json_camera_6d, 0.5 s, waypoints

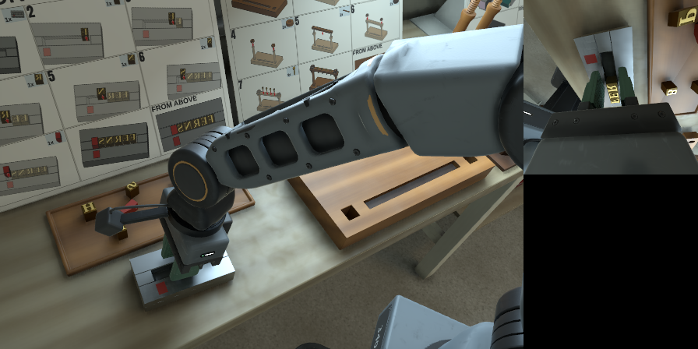R -111 116 621, -30 66 69, -43 -74 52, 25. Camera 1389, 15 -63 -76
{"arm": {"position": [-0.111, 0.116, 0.621], "rotation": [-0.851, 0.137, -0.507, -0.430, -0.736, 0.522], "gripper": 0.025}}

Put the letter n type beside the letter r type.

{"arm": {"position": [-0.107, 0.095, 0.603], "rotation": [-0.870, 0.107, -0.481, -0.392, -0.743, 0.543], "gripper": 0.025}}
